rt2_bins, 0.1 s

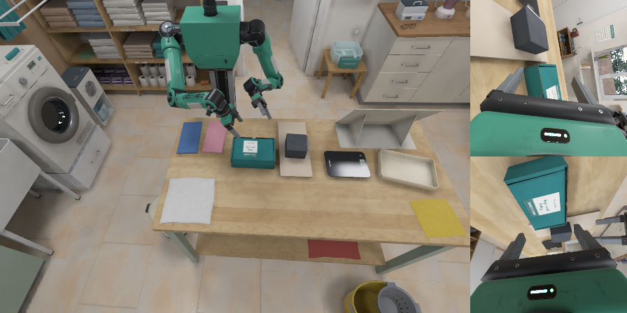R 631 180 1110, 2 50 -86, -100 4 0, 100. L 471 325 1042, 82 45 -34, 51 -34 79, 100. Base. Camera 1435 256 1988, -58 -8 -81, -7 100 -5

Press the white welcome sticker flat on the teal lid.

0 127 128 128 128 128 128 22 128 128 128 128 128 128 23 128 128 128
